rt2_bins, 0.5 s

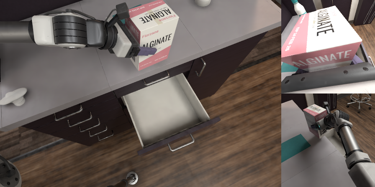R 488 -479 1076, 11 -79 -60, -99 -13 0, 88. Camera 149 -363 1469, 40 -9 -91, -37 -93 -7

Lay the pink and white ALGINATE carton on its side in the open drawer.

0 87 126 136 199 134 120 74
